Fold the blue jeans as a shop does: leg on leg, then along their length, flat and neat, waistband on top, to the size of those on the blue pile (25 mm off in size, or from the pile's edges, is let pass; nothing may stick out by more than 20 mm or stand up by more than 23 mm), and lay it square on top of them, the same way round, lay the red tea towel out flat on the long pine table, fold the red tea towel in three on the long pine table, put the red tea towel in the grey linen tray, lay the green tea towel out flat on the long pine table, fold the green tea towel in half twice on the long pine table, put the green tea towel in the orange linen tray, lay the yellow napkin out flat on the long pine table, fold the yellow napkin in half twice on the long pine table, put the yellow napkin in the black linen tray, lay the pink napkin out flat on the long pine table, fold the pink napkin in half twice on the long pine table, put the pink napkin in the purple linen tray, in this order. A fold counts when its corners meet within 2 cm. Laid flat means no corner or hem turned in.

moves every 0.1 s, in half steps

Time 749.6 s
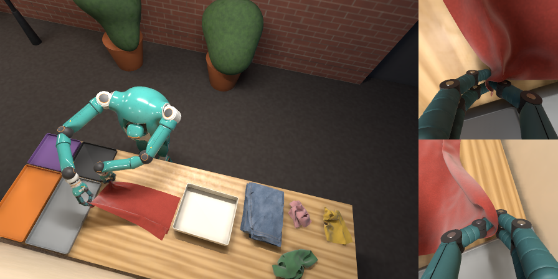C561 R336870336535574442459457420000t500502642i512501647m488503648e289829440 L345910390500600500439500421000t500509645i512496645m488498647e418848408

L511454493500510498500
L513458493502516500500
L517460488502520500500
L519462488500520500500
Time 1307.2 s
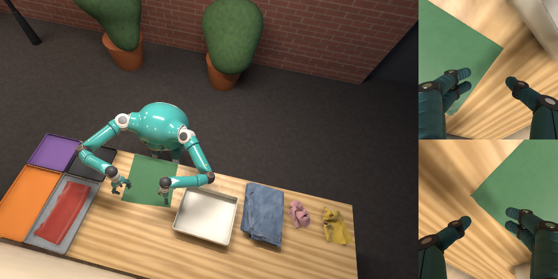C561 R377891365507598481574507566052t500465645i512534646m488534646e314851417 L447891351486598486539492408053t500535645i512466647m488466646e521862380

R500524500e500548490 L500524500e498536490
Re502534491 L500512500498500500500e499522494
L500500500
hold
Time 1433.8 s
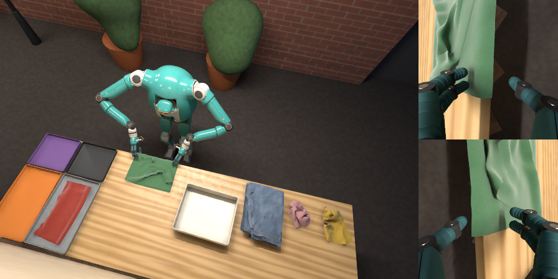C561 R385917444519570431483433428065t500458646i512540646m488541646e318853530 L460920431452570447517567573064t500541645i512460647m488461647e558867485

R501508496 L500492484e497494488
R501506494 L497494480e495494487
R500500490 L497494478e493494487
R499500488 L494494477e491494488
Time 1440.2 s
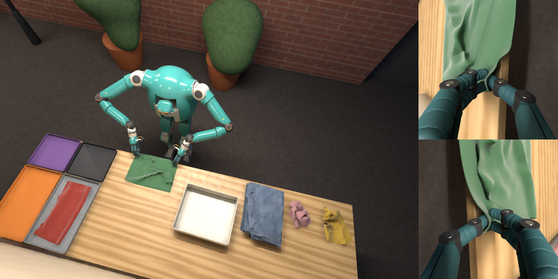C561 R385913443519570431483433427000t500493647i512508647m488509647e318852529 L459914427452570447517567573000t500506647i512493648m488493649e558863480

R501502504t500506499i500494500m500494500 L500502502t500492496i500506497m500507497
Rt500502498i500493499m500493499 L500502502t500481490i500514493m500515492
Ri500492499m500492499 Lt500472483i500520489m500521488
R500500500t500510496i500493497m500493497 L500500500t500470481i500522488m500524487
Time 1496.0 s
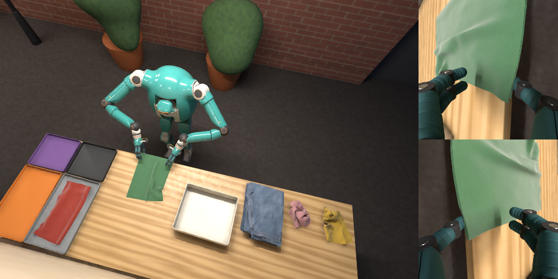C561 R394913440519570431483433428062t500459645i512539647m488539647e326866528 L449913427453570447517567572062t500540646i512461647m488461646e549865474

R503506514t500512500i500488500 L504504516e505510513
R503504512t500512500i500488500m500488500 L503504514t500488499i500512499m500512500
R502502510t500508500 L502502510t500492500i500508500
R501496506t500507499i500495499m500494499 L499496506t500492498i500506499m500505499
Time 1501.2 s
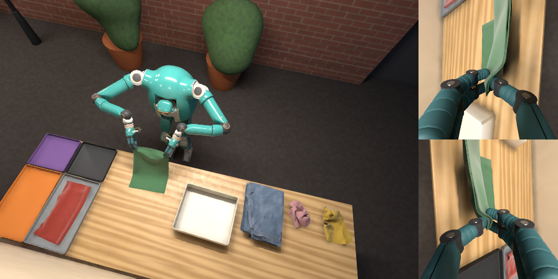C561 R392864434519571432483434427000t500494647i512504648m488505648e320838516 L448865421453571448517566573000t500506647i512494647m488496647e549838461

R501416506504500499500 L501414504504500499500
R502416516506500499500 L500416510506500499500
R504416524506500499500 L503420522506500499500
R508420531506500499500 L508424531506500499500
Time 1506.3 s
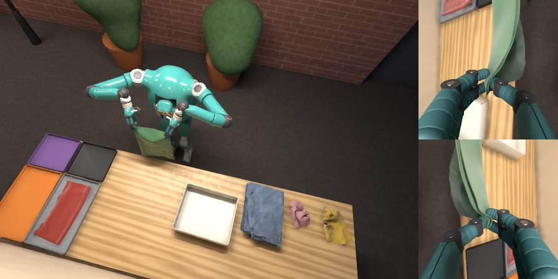C561 R397832454522579443481446418000t500494647i512504648m488505648e320815512 L452831441455579459520554582000t500506647i512494647m488496647e547814458

R501502522510500498500 L507502519510500498500
R502504526514500497500 L508506523514500497500
R500516518514500497500 L508518517514500497500
R500528508510500498500 L505532505510500498500
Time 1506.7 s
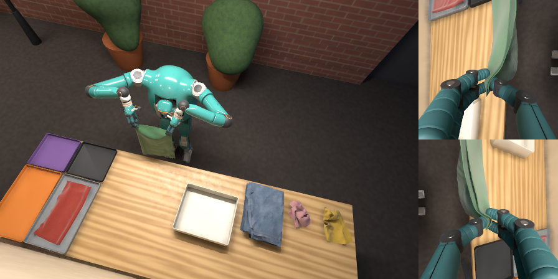C561 R397833459524583449480453414000t500494647i512504648m488505648e320814513 L454833445457583466521546586000t500506646i512494647m488496647e548814459

R500540498 L503542495
R498542490 L499542488
R494530477494500501500 L496530476494500501500
R491512465488500503500 L493514465488500503500
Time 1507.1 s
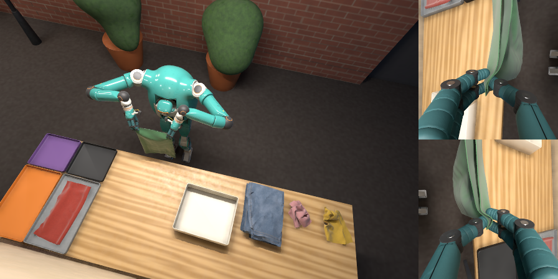C561 R397841456523583450479454414000t500494647i512504647m488505648e319819514 L454841442457584466521546586000t500506646i512494647m488496647e549819459

R490504451486500503500 L488504451486500503500
R487504439486500503500 L483504440486500503500
R482504434486500503500 L480504435486500503500
R480504437486500503500 L482504436484500504500
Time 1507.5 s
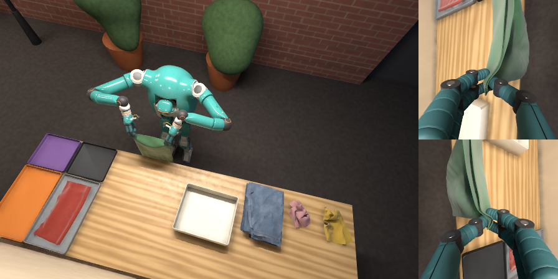C561 R394842444522578442481445419000t500494647i512504647m488505648e320822512 L451842430455579458520555582000t500506647i512494647m488496647e547822458

R481504441486500503500 L484504442484500504500
R484504444486500503500 L489508445486500503500
R487508446486500503500 L490510445486500503500
R489514445486500503500 L491510447486500503500
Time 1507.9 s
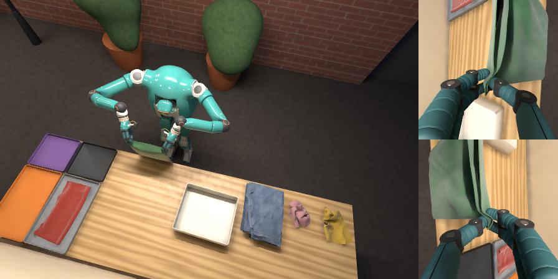C561 R390843431520573435483437424000t500494647i512504647m488505648e321825510 L448844417453573450518563575000t500506647i512494647m488496647e545825457

R487516448486500503500 L489512449488500503500
R488516450486500503500 L488514450488500503500
R488516451488500501500 L488516450488500503500
R488516451488500501500 L488518450488500503500
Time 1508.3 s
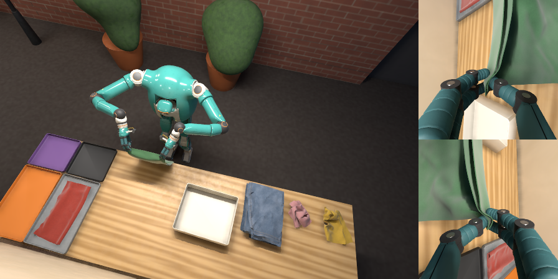C561 R388846420519567428484430430000t500494647i512504647m488505648e323829508 L445847406452568444517570570000t500506647i512494647m488496647e543829456

R488520451490502502500 L488520450488500503500
R490524451490500502500 L486522452490500502500
R490524451490500502500 L489526455490498502500
R488528451490500502500 L489530455490500502500
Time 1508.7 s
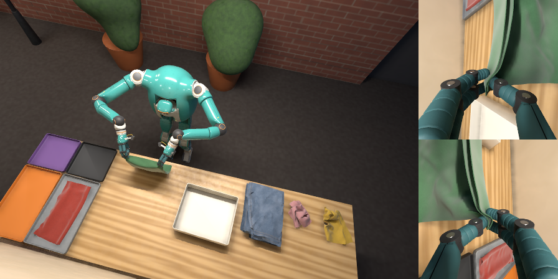C561 R385851409517562424485425435000t500494647i512504647m488505648e325834506 L442852395451563440516575565000t500506647i512494647m488496647e539833455

R489530453492500502500 L489532455492500502500
R492532459494500501500 L488532458494500501500
R493532465494500501500 L491530463
R497530470 L492526469496500501500
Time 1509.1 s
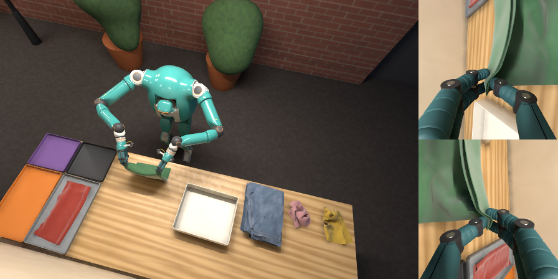C561 R383858399517559421486422439000t500494647i512504647m488505648e328838503 L440858386450560437515577561000t500506647i512494647m488496647e536838454

R497522480 L497520478
R499514488498500500500 L497514486496500501500
L500508492
hold
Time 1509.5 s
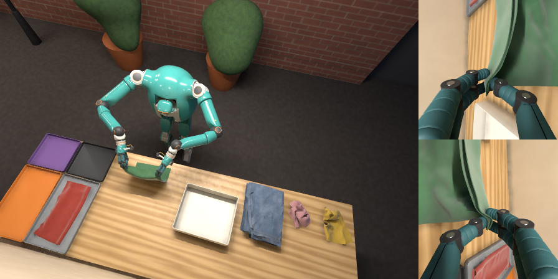C561 R383861396517558420486421440000t500494647i512504647m488505648e330840502 L439862382450558436515579560000t500506647i512494647m488496647e534840454

R500500500
hold
hold
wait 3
R500510498 L498508500
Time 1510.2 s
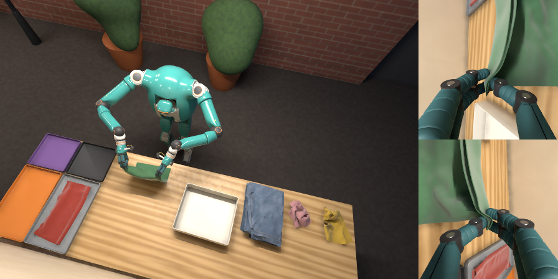C561 R383861396517558420486421440000t500494647i512504647m488505648e330840502 L439862382450558436515579560000t500506647i512494647m488496647e534840454

R497522495 L498520499502500500500
R494536493502500500500 L495536497504500499500
R494542493504500499500 L493544498
R495550497504500499500 L496552499504500499500
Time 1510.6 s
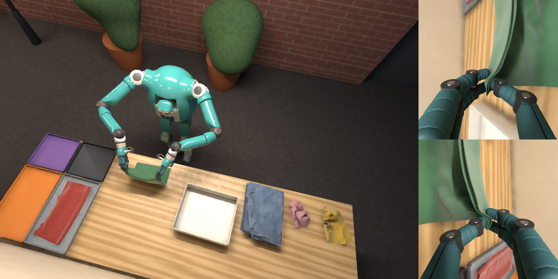C561 R382868395517559421486422439000t500494647i512504647m488505648e331843503 L438869382450559437515578561000t500506647i512494647m488496647e533843454

R495554503506502499500e506530507 L501554506506500499500
R500552518506500499500 L506550523506500499500
R506544533506500499500 L508542539506500501500
R509540543506500499500 L510542549506500499500
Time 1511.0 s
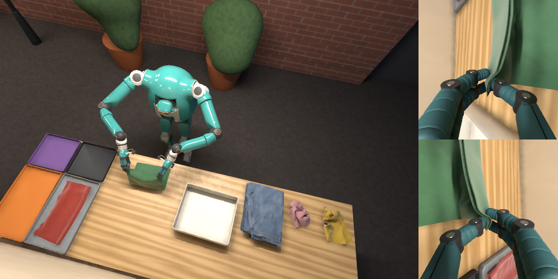C561 R382879398517562424485425436000t500494647i512504647m488505648e331848505 L439879387451562440516575565000t500506647i512494647m488496647e534848456

R510542547508500498500 L513546552508500498500
R511544543508500498500 L514548548508500498500e519530520
R510546541508500498500 L513548544508500498500
R508550541510500498500 L509550543510500498500
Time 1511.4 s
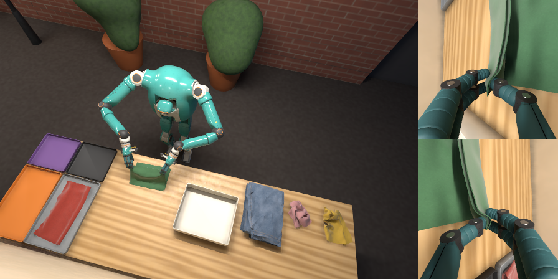C561 R384889408518566427484429432000t500494647i512504647m488505648e329853510 L442890397451566443517571569000t500506647i512494647m488496647e539853461

R509550543510500498500 L507548544510500498500
R511554543510500498500 L507550544510500498500
R510554541510500498500 L508548539510500498500
R510548533508500498500 L508544533508500498500
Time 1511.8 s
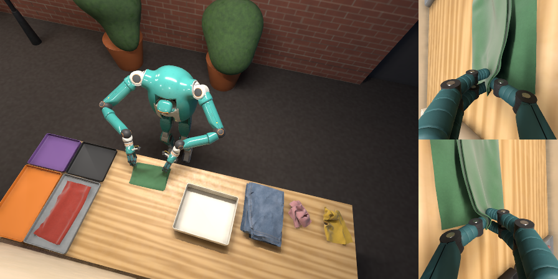C561 R386901417519571432483434427000t500494647i512504647m488505648e328857515 L444900407453571448518565574000t500506647i512494647m488496647e541858464

R508540525506500499500 L504538526506500499500
R506530517504500499500 L502530518504500499500
R505518511 L500520510
R503510505 L501512504
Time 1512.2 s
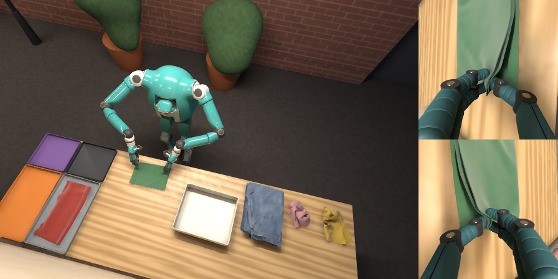C561 R388907422520573434482436425000t500494647i512504647m488505648e328860517 L444907411453573450518563575000t500506646i512494647m488496647e542861466

R500504502
hold
hold
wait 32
R499506504502500500500 L503506503502500500500
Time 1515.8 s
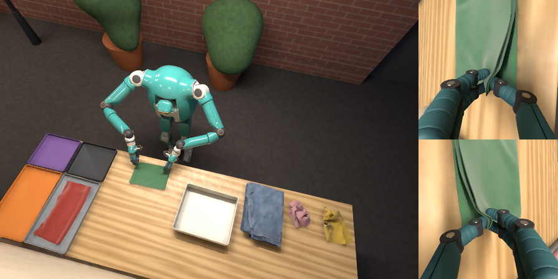C561 R388908422520573434482437425000t500494647i512504647m488505648e328861517 L444908411453573450518563575000t500506646i512494647m488496647e542861466

R500512508 L504512507
R501516512502500500500 L507514511502500500500
R503516512502500500500 L505514511502500500500
R502514510 L504514509
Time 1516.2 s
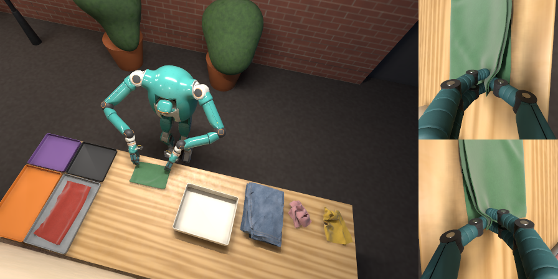C561 R388911424520573435482438424000t500494647i512504647m488505648e328862519 L445910413454574451518562576000t500506646i512494647m488496647e543862467

R502514510 L504514509
L503510505
hold
hold
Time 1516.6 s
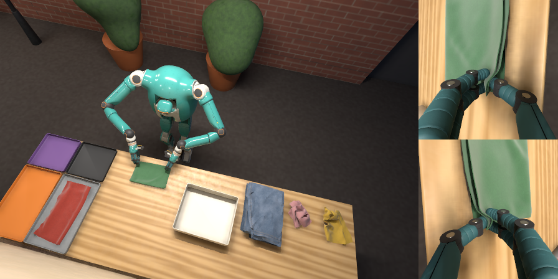C561 R388912425520574435482438424000t500494647i512504647m488505648e328863520 L446912414454574451518562577000t500506646i512494647m488496647e543863468

hold
R498494492t500525485i500481489m500480489 L498494492t500475485i500518490m500518490
R498490484t500508493i500496495m500495495 L497486486t500492493i500504495m500503495
R498488482t500488498i500514499m500513498 L496486484t500512498i500487499m500486499
